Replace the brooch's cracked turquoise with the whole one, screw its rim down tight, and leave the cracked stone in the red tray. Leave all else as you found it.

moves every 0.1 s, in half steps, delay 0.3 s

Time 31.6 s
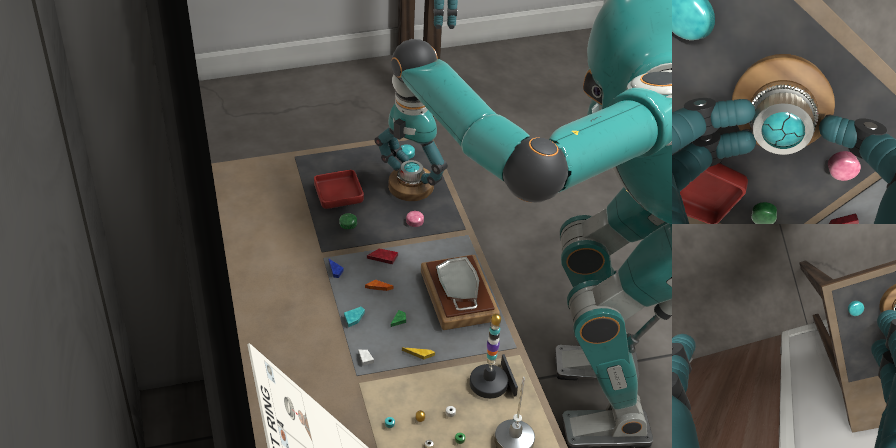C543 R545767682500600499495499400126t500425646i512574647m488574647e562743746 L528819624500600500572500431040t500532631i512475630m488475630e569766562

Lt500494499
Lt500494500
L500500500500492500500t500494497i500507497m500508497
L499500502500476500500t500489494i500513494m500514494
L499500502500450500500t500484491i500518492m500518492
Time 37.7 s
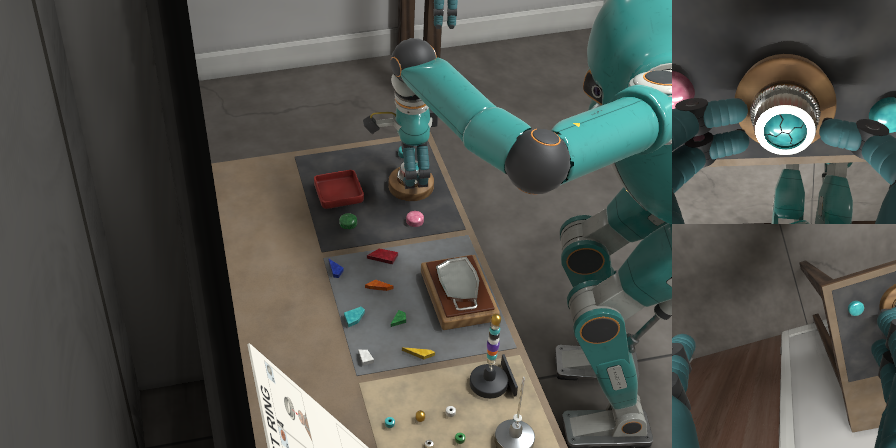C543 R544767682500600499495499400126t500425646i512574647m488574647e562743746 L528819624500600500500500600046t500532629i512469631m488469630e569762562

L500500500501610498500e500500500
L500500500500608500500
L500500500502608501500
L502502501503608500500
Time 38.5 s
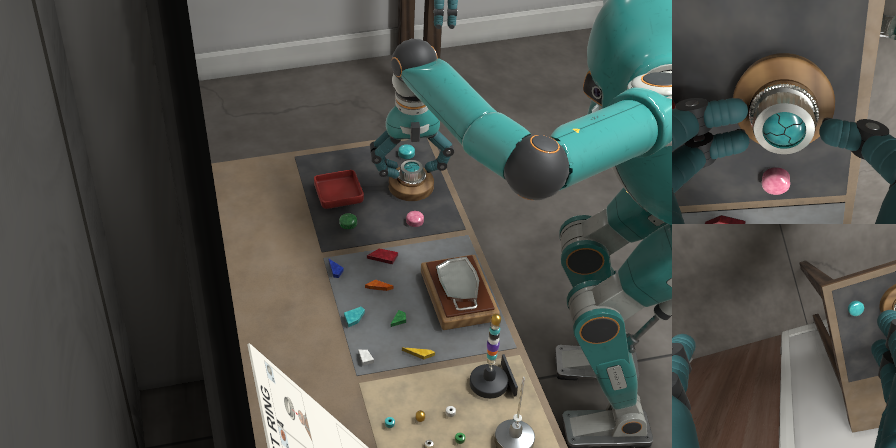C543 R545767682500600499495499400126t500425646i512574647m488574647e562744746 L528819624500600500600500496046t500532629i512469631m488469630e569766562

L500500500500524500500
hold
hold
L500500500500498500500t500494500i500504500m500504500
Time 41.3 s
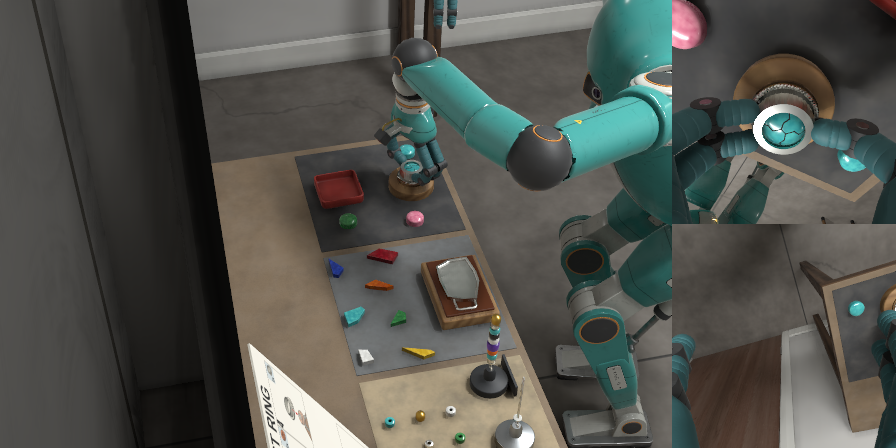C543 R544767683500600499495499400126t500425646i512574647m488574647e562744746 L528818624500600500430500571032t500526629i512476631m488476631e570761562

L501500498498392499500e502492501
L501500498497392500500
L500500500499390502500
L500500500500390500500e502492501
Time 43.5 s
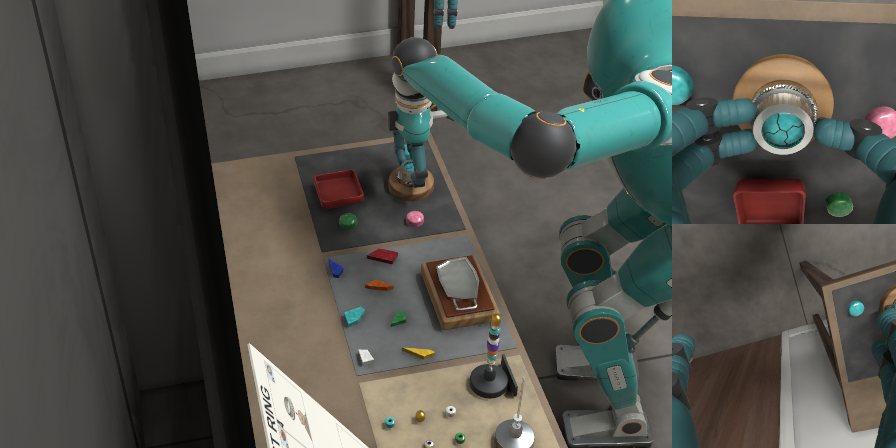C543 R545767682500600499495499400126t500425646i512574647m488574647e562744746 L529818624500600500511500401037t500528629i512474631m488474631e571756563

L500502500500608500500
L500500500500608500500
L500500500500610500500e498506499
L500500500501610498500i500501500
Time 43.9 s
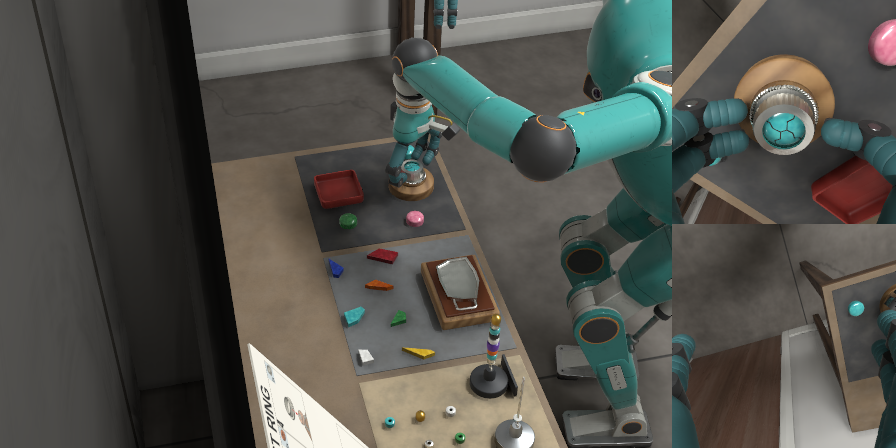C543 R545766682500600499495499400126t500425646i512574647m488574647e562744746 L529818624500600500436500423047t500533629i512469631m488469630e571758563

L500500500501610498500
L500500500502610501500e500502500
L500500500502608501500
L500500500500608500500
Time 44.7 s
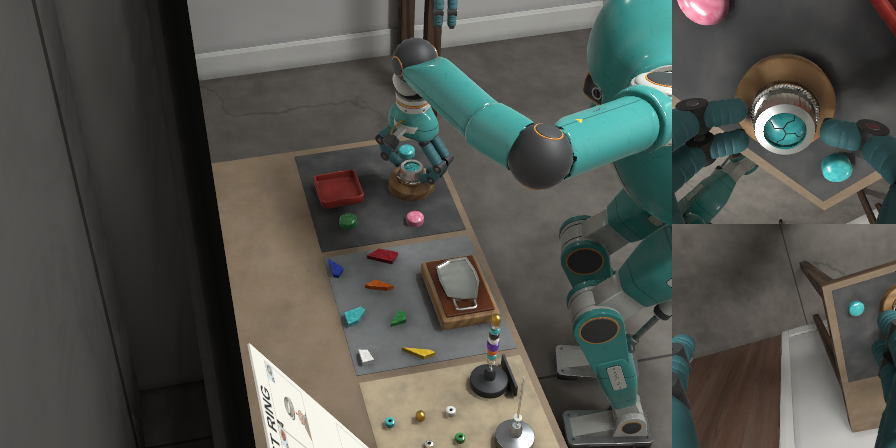C543 R545767682500600499495499400126t500425646i512574647m488574647e562744746 L529818624500600500427500568046t500532629i512469631m488469631e570761562

L500500500502610501500
L500502500500610500500
L500500500500608500500
L500500500501608498500e500500500
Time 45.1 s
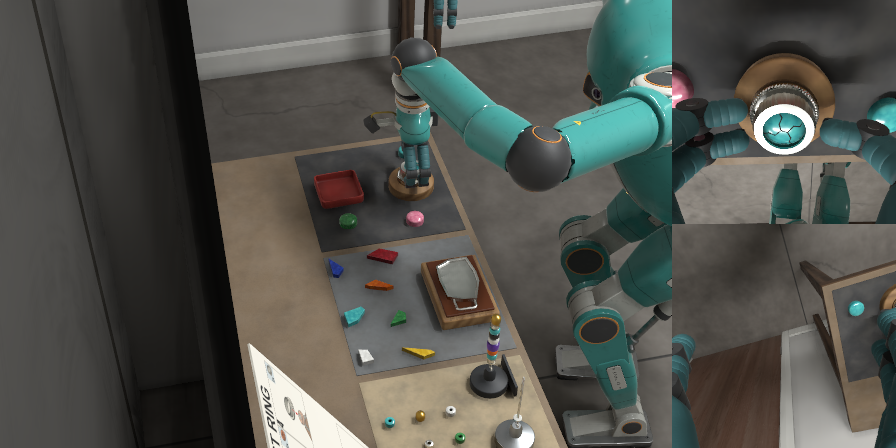C543 R544767682500600499495499400126t500425646i512574647m488574647e562744746 L529818624500600500499500600046t500532629i512469631m488469631e570762562

L500500500501610498500
L500498500502610501500
L500500500502608501500
L500500500500608500500
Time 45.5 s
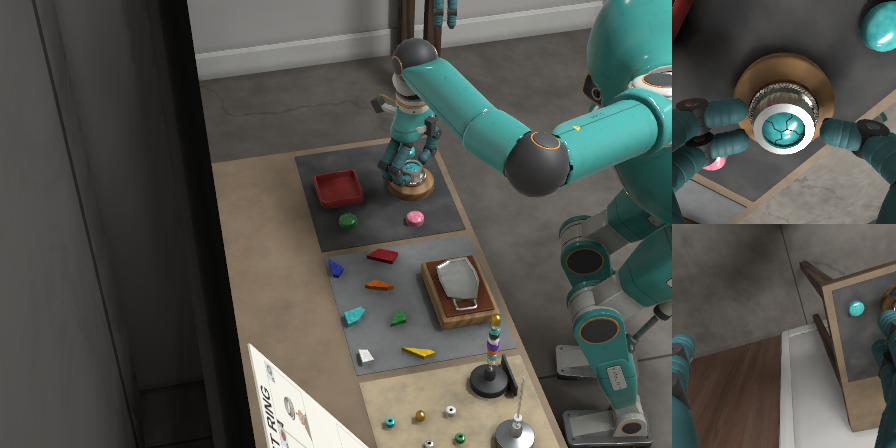C543 R544767682500600499495499400126t500425646i512574647m488574647e562744746 L529819624500600500572500570046t500532629i512469631m488469631e569764562

L500502500501610498500e497506500
L500500500501610498500
L500500500500602500500
L500504500500564500500
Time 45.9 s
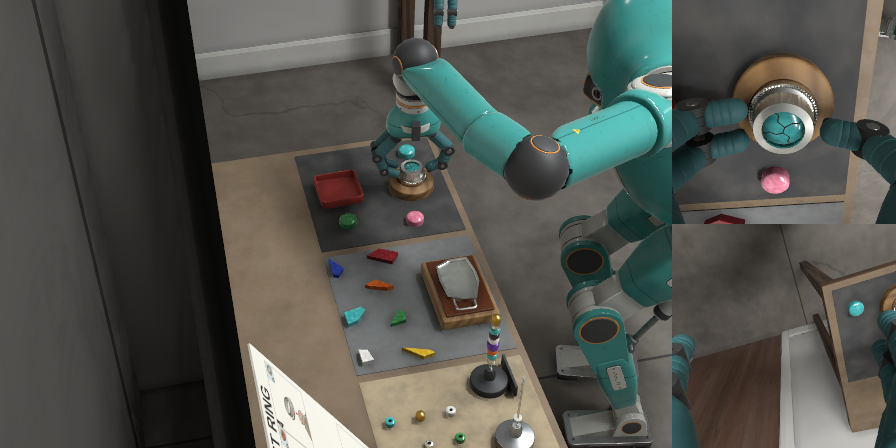C543 R545766682500600499495499400126t500425646i512574647m488574647e562744746 L529818624500600500600500496046t500532629i512469631m488469631e569766562

hold
hold
L502498501500500500500
Lt500494500i500505500m500504500
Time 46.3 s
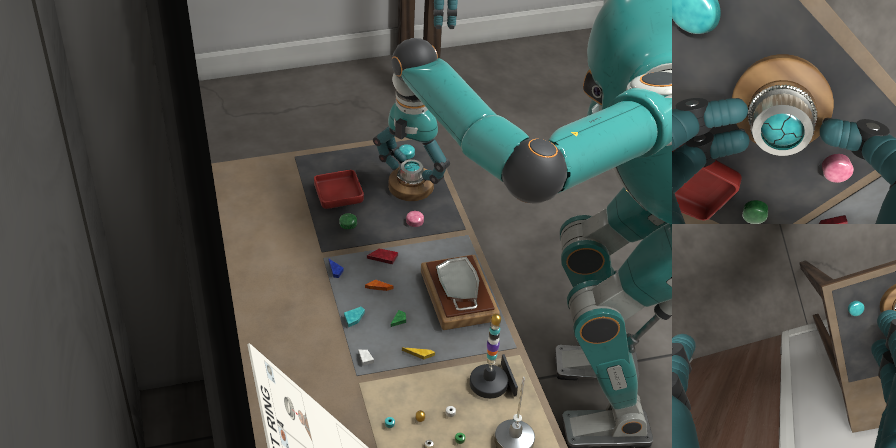C543 R544767682500600499495499400126t500425646i512574647m488574647e562743746 L529819624500600500575500434046t500532629i512469631m488469631e568767562

L500500500t500493500i500511500m500511500
L500500500500498500500
Lt500501500i500506500m500505500
L501500498500498500500t500498498i500502498m500502498
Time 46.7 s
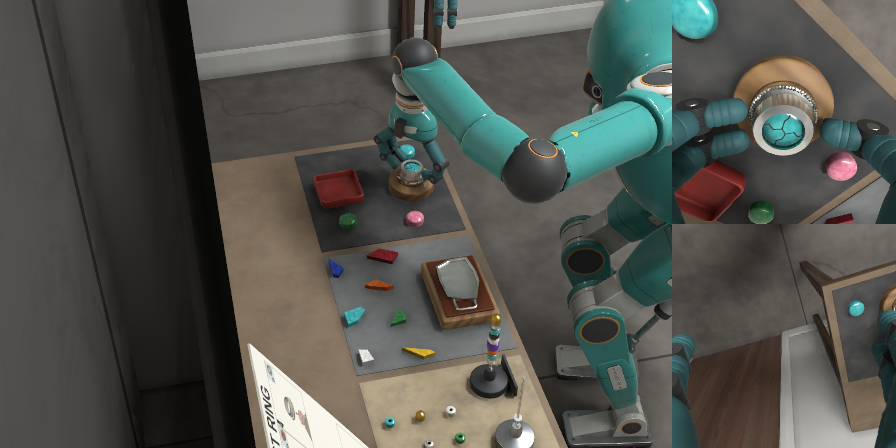C543 R545767682500600499495499400126t500425646i512574647m488574647e562743746 L529818624500600500574500433044t500531629i512470631m488470631e568767562

L501500498500498500500t500490496i500507496m500507496
L501500498500490500500t500483492i500512493m500513493
L501500498500454500500t500483492i500514493m500515493e502492501
L500498500500414500500t500482492i500516492m500516493
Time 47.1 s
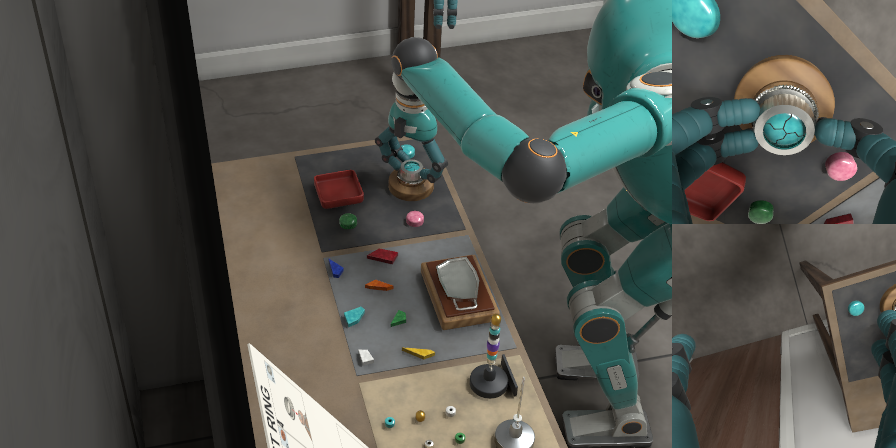C543 R544767683500600499495499400126t500425646i512574647m488574647e562743746 L529818624500600500575500434035t500529630i512477632m488476631e568767562

L500498500498394499500t500483492
L501498498498390499500e500490503
L501498498497392500500
L501500498499392502500
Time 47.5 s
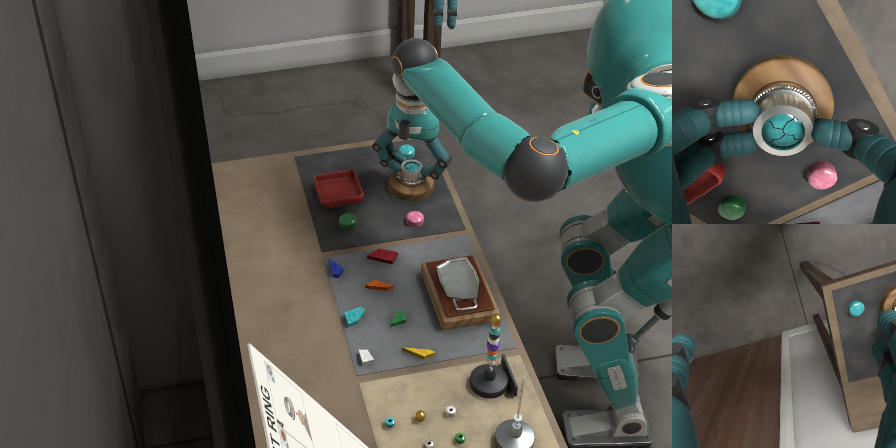C543 R544767683500600499495499400126t500425646i512574647m488574647e562744746 L529818624500600500592500461033t500526629i512476631m488476630e569766562

L501500498500390500500
L501498498500390500500e502492501
L501500498498390499500
L501500498498390499500
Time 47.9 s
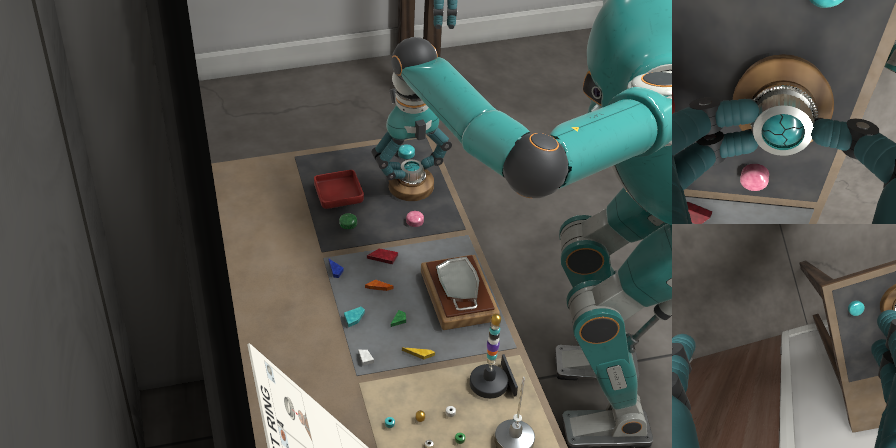C543 R544767683500600499495499400126t500425646i512574647m488574647e562744746 L528818624500600500592500540033t500526629i512476631m488476631e569765562

L502500497500392500500e504486501
L502500497500392500500
L503500500498390499500
L503500500498390499500
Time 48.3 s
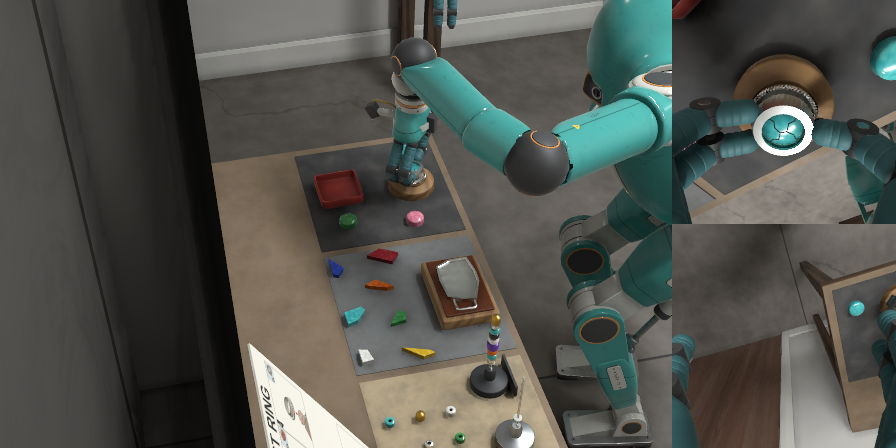C543 R544767683500600499495499400126t500425646i512574647m488574647e562744746 L528818624500600500533500594033t500526629i512476631m488476631e569764562

L503500500497392500500
L503500500497392500500e503490500
L503500500500392500500
L503500500500390500500
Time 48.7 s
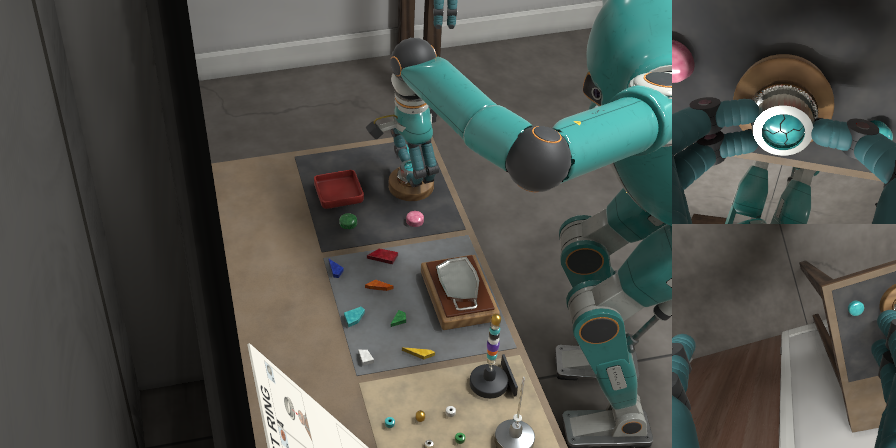C543 R544767682500600499495499400126t500425646i512574647m488574647e562744746 L528818624500600500455500589033t500526629i512476631m488476631e570762562

L503500500498390499500
L503500500498392499500e502486504
L502500501498392499500
L502500501500392500500
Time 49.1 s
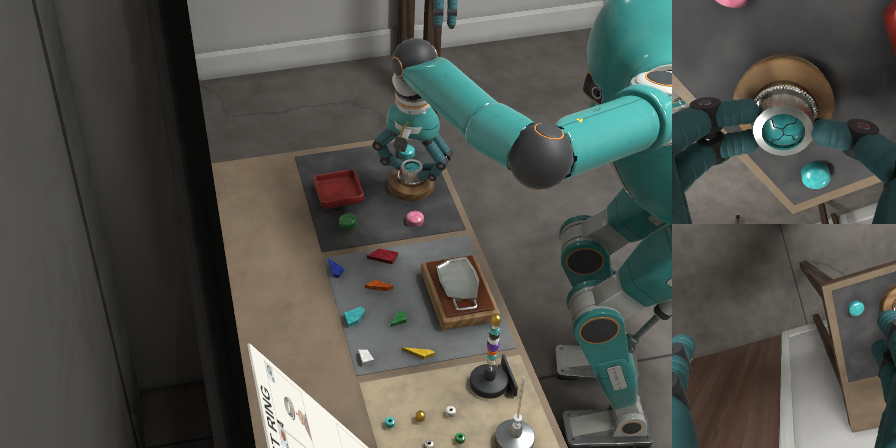C543 R544767682500600499495499400126t500425646i512574647m488574647e562744746 L528818624499600500404499529033t500526629i512476631m488476631e570760562

L502500501500390500500
L502500501500390500500
L500500500498390499500e500490503
L500500500498392499500
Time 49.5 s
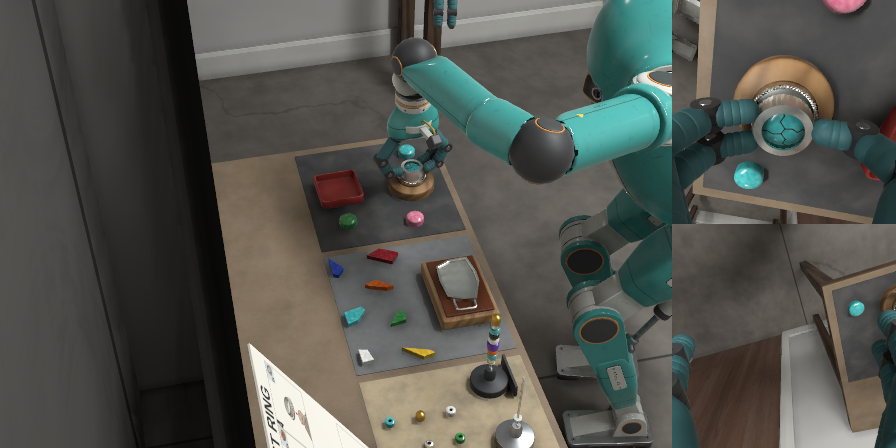C543 R544767682500600499495499400126t500425646i512574647m488574647e562744746 L529818624500600500413500451033t500526629i512476631m488476631e570758563

L500500500499392502500
L500500500499398502500
L500500500500436500500
L500500500500476500500
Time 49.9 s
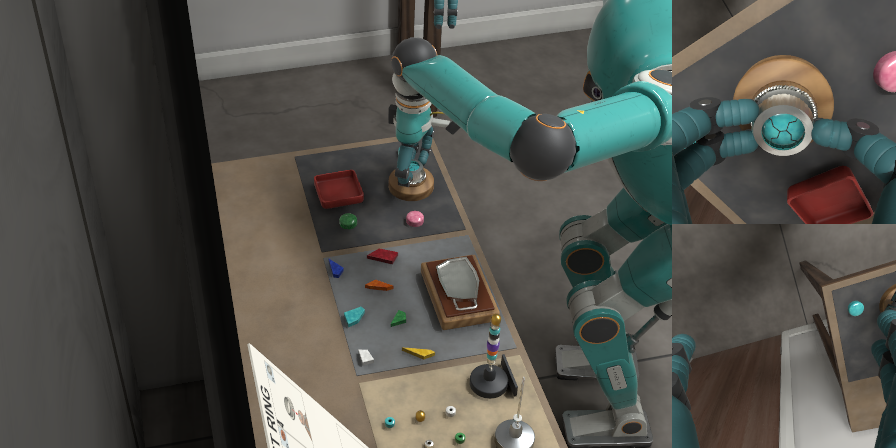C543 R545766682500600499495499400126t500425646i512574647m488574647e562744746 L529818624500600500476500403033t500526629i512476631m488476631e571757563

hold
hold
Lt500487495i500513495m500512495
L498500499500502500500t500495499i500505499m500505499
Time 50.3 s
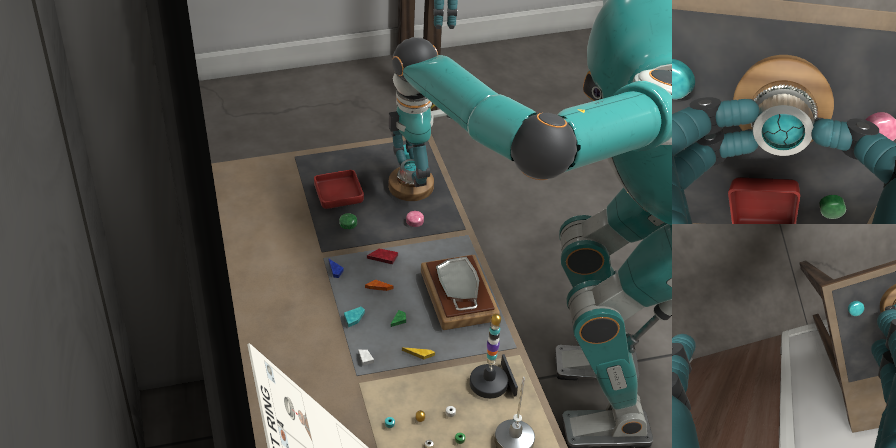C543 R545767682500600499495499400126t500425646i512574647m488574647e562744746 L529818624500600500524500403033t500526629i512476631m488476631e571756563

Lt500501500i500499500m500499500
L500500500498510499500t500502500i500498500m500498500e500492503
L500500500500546500500t500504500i500496500m500497500
L500500500501584498500t500504500i500496500m500496500
L500500500501602498500t500505500i500494499m500495499
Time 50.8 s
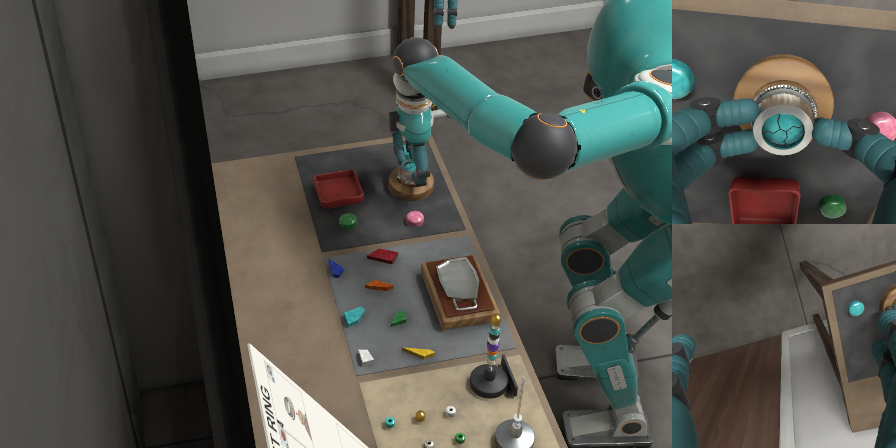C543 R545766682500600499495499400126t500425646i512574647m488574647e562744746 L529818624500600500523500403034t500527629i512476631m488475631e571756563

L500500500500606500500t500502500i500496499
L500500500502608501500e500502500
L500500500500608500500m500499500
L500500500500608500500
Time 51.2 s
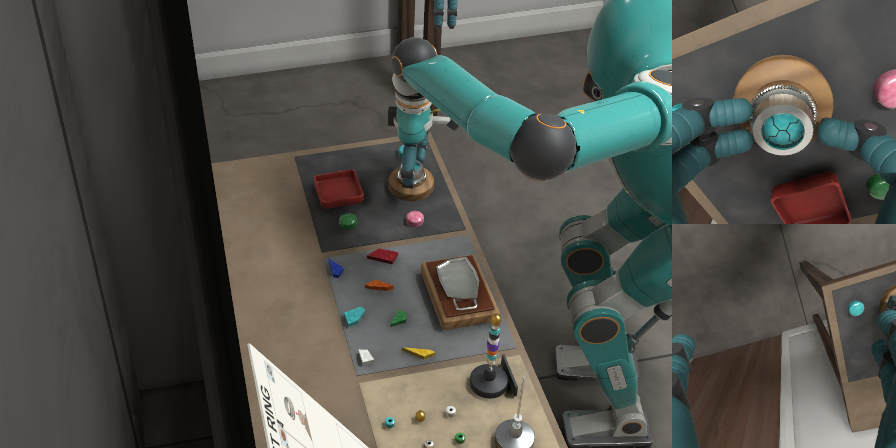C543 R545766682500600499495499400126t500425646i512574647m488574647e562744746 L529818624500600500472500404043t500531629i512471631m488471631e571757563

L500500500500608500500
L500500500501608498500
L500500500501608498500e498506499
L500500500502608501500
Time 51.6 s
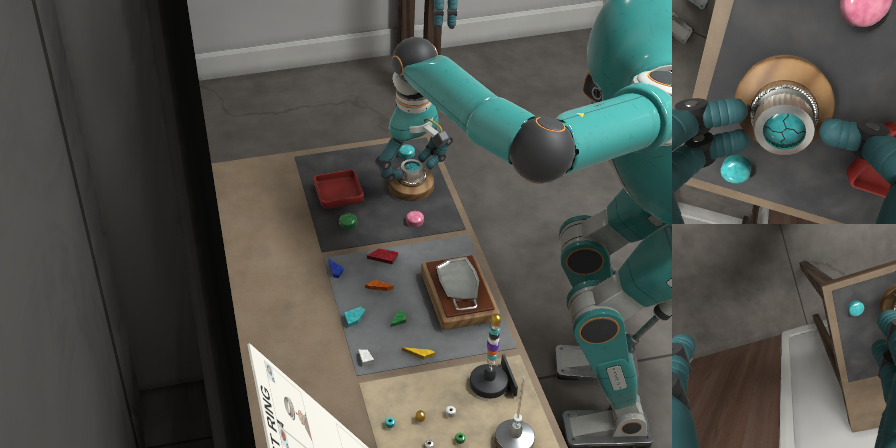C543 R545766682500600499495499400126t500425646i512574647m488574647e562744746 L529818624500600500412500453046t500532629i512469630m488469630e570758563

L499500502502606501500
L500502500500606500500e500502500
L500500500500600500500
L500498500500564500500
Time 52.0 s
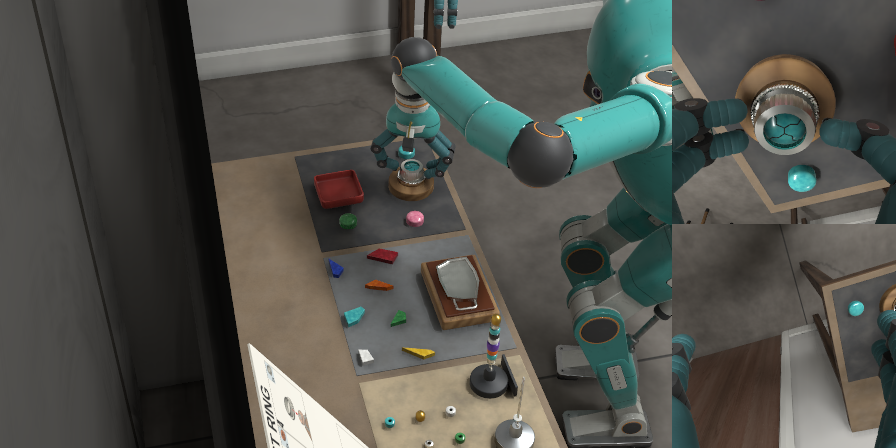C543 R545766682500600499495499400126t500425646i512574647m488574647e562744746 L529818624500600500405500531046t500532629i512469630m488469630e570760562

hold
hold
L500500500500500500500
hold
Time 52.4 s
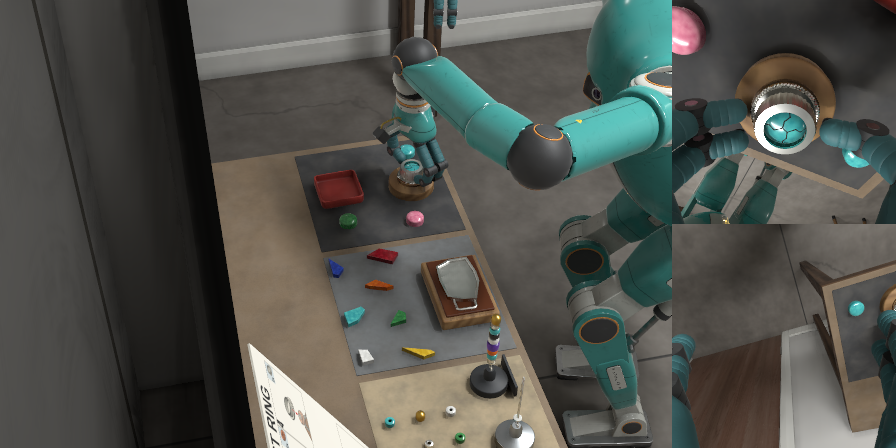C543 R545766682500600499495499400126t500425646i512574647m488574647e562744746 L529818624500600500444500583046t500532629i512469630m488469630e570761562

Lt500494500i500504500m500504500
Lt500493500i500512500m500512500
L500500500500498500500i500511500m500511500
Lt500500499i500500499m500499500
L499500502500498500500t500494497i500501498m500501498
Lt500487494i500506496m500506496
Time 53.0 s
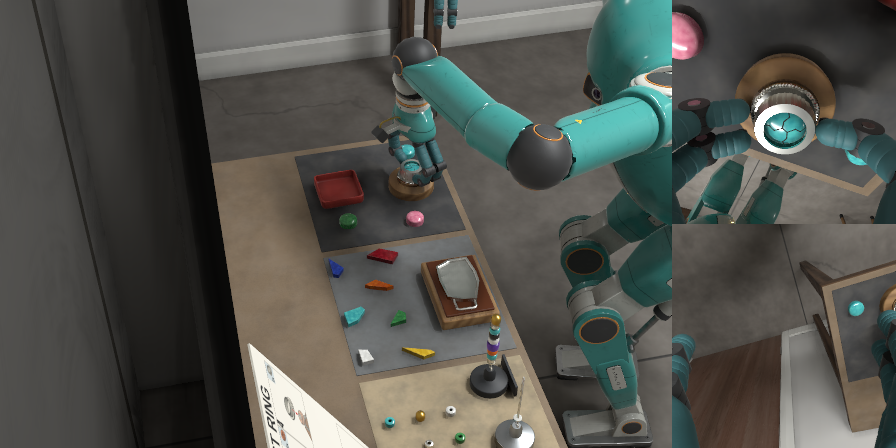C543 R545767682500600499495499400126t500425646i512574647m488574647e562744746 L529818624500600500446500584039t500528629i512472631m488473630e570761562

L500500500500492500500t500483492i500511495m500512494
L501500498500458500500i500512495
L501500498500424500500t500483492i500515494m500514494
L501500498500406500500
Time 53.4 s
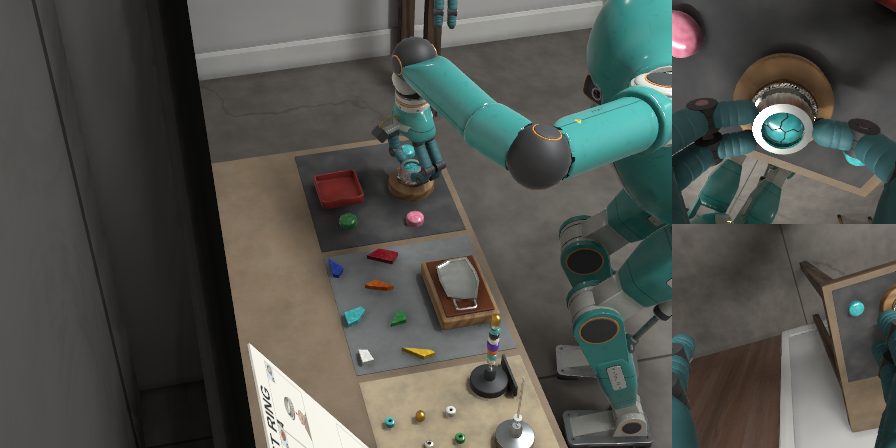C543 R544767682500600499495499400126t500425646i512574647m488574647e562744746 L528818624500600500444500583034t500526628i512475630m488475630e569761563

L501500498500402500500e503492500
L501500498500404500500
L502500501500404500500
L502500501498404499500
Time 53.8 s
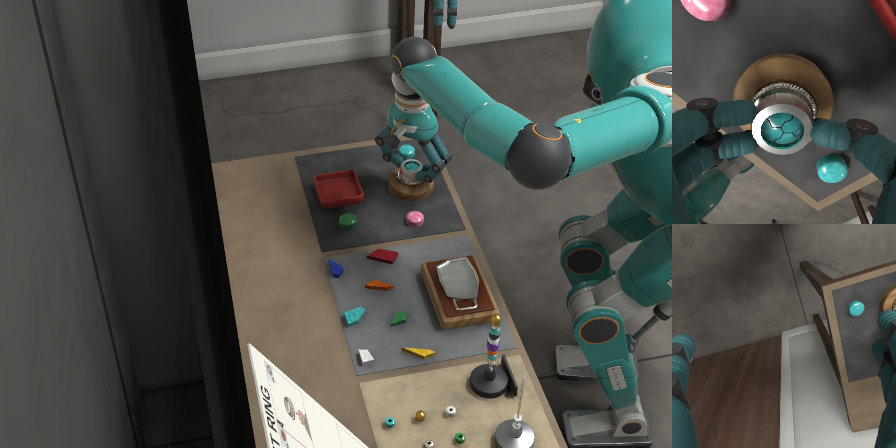C543 R544767682500600499495499400126t500425646i512574647m488574647e562744746 L528818624500600500413500549033t500526629i512475630m488475630e570761563

L502500501498404499500e500490503
L502500501500404500500
L502500501500404500500
L502500501500404500500
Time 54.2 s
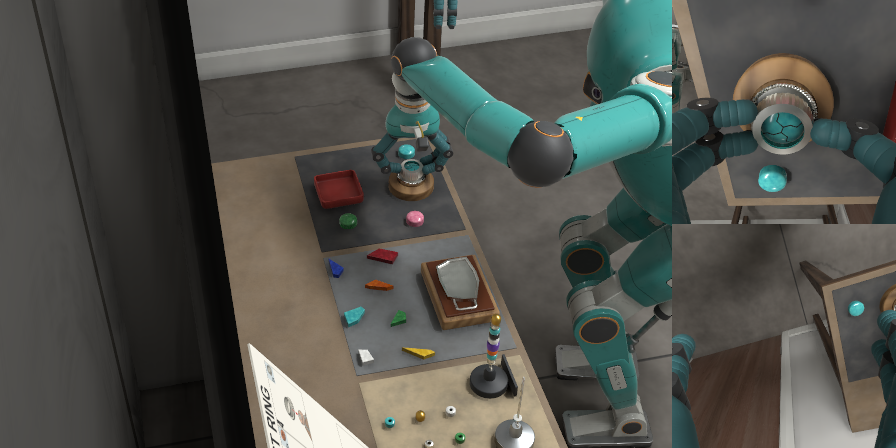C543 R544767682500600499495499400126t500425646i512574647m488574647e562744746 L528818624500600500401500488033t500526629i512475630m488476630e570760563

L502500501500404500500e503488502
L502500501499404502500
L500500500497408500500
L499498502500428500500
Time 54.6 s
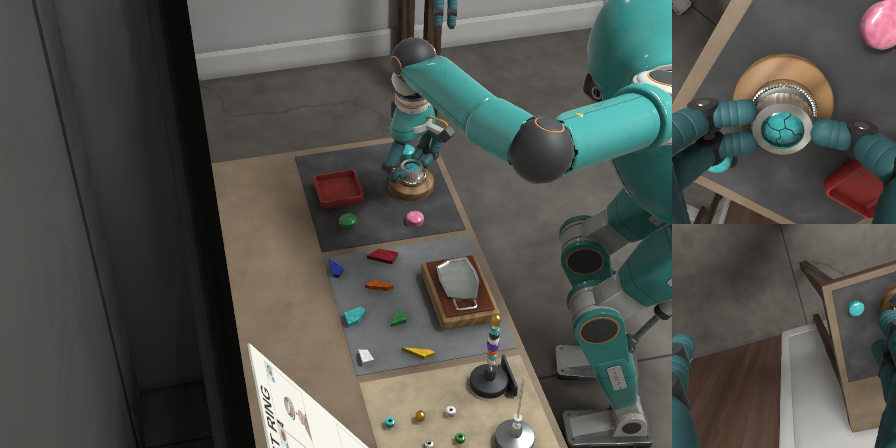C543 R544767682500600499495499400126t500425646i512574647m488574647e562744746 L528818624500600500440500420033t500526629i512475630m488476630e570758563

L499496502500450500500
L500496500500460500500
L500496500500466500500
L499496502500480500500
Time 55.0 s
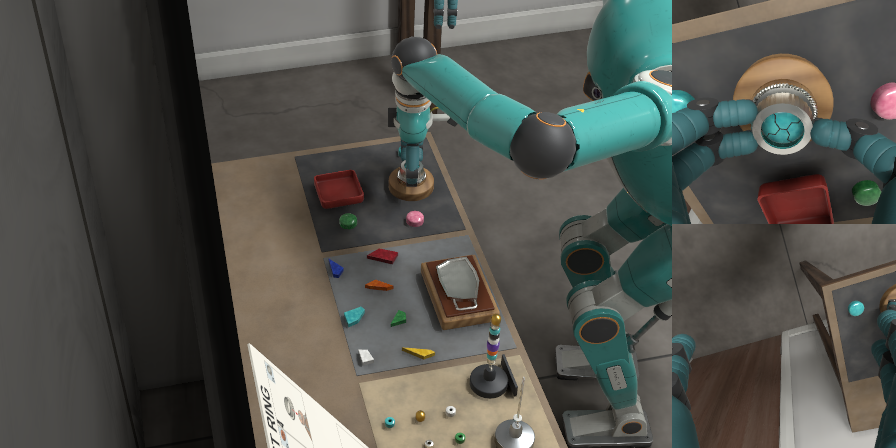C543 R545767682500600499495499400126t500425646i512574647m488574647e562744746 L528818624500600500500500400033t500526629i512475630m488476630e571756563

L500498500500492500500
hold
L500500500
L500498500
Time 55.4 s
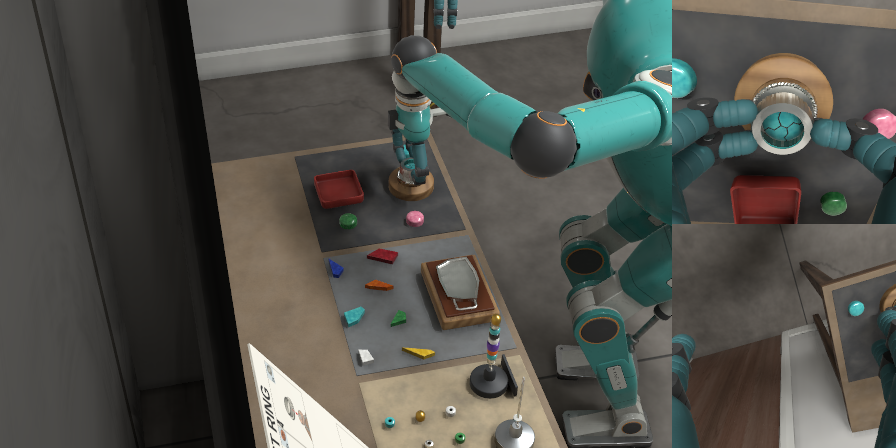C543 R545767682500600499495499400126t500425646i512574647m488574647e562744746 L528817624500600500523500403033t500525629i512475630m488476630e571756563

L500488500500504500500
L497478500500506500500
L489466505500506500500
L477462511500506500500
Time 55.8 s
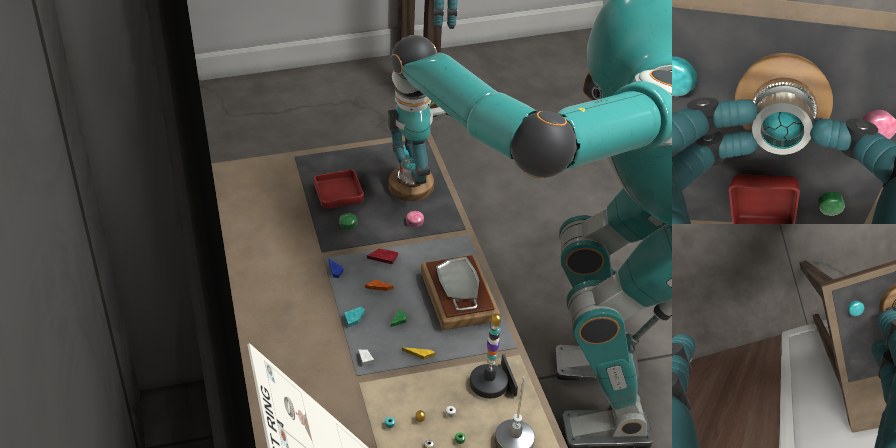C543 R545767682500600499495499400126t500425646i512574647m488574647e562744746 L529817624500600500524500403033t500525629i512475630m488476630e571756563

L451482524500506500500e472488539
L427512534500506500500
L428540535
L444556526499504502500
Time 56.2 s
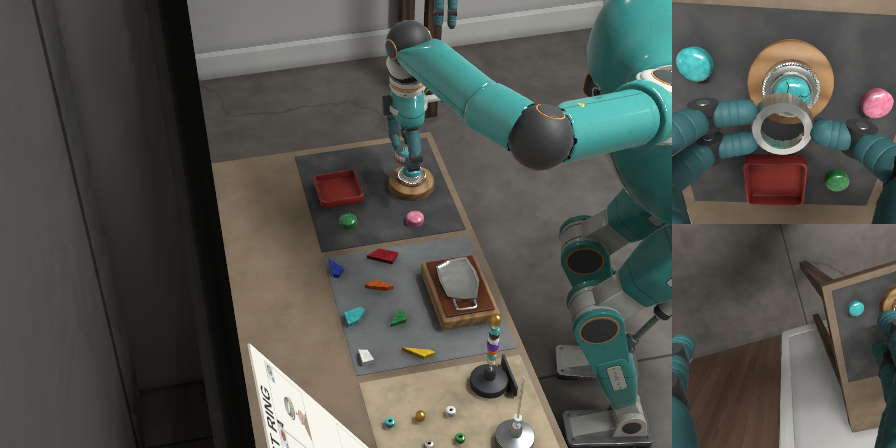C543 R545766682500600499495499400126t500425646i512574647m488574647e562744746 L525810626500600500519500402033t500525629i512475630m488476630e570754565

L469558512499506502500
L490554503500506503500
L500538500502506501500
L500522500500506500500
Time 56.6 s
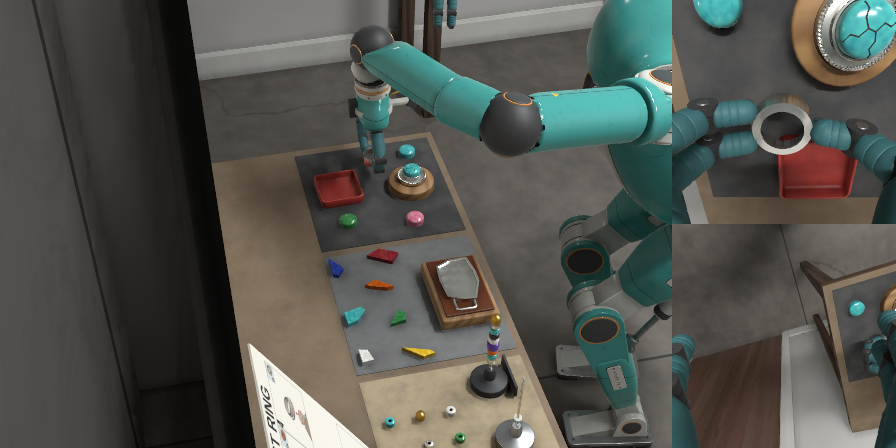C543 R544767683500600499495499400126t500425646i512574647m488574647e562744746 L511819633501600500516500401033t500525629i512475630m488476630e561757576

L500510500
hold
L502502501
hold
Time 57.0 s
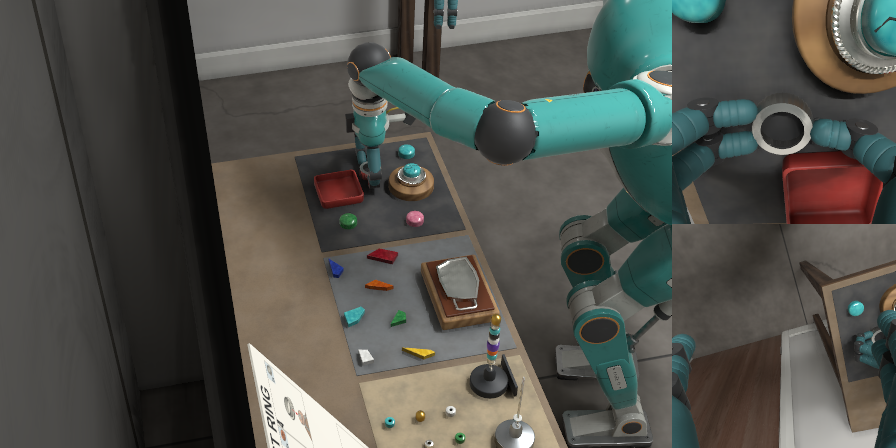C543 R545766682500600499495499400126t500425646i512574647m488574647e562744746 L511826633500600500512500401033t500526629i512475630m488476630e559761577

Lt500487494i500511495m500511496
Lt500495498i500504499m500504499
L500502500500502500500t500501500i500499500m500499500
Lt500502500i500498500m500498500
L500500500500502500500t500504500i500496500m500496500
L500490500500506500500
L500474500500512500500
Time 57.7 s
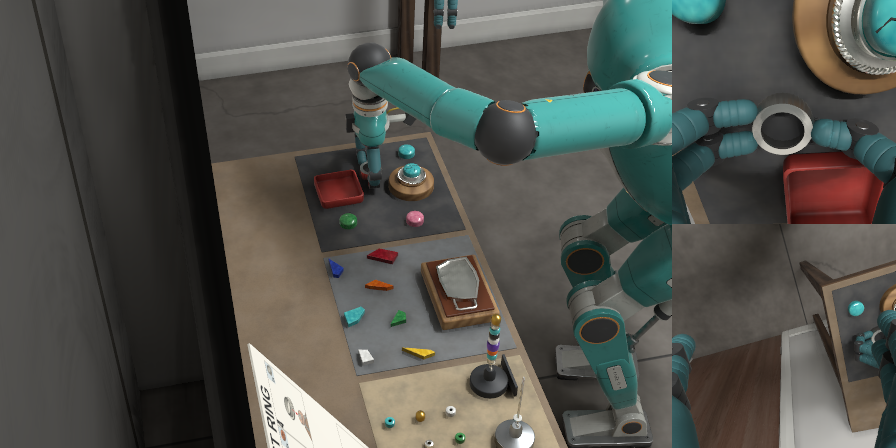C543 R545767682500600499495499400126t500425646i512574647m488574647e562744746 L511826633500600500511500401034t500526629i512475630m488475630e559761577

L500454500500514500500
L507442497500516500500i500499500
L529442487500516500500
L555450475500514500500m500499501
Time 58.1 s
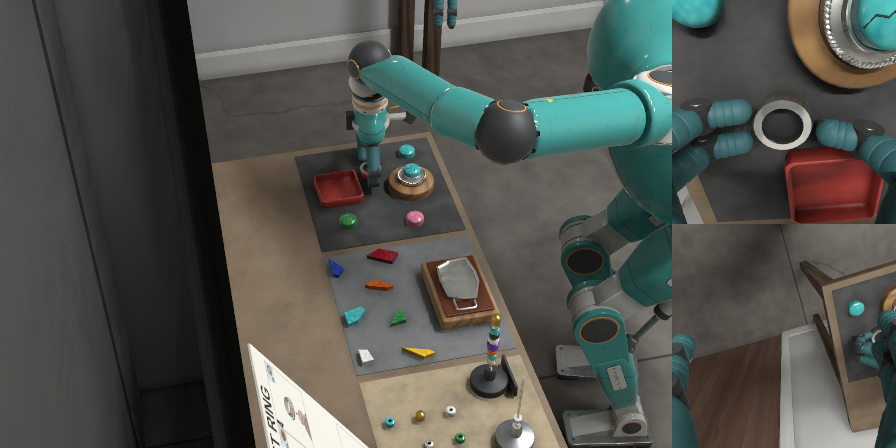C543 R544767682500600499495499400126t500425646i512574647m488574647e562744746 L511823633500600500506500400041t500530629i512472630m488472630e559760577

L572472465500514500500
L574494465500514500500
L553522474500514497500
L525538489500514497500e513506482
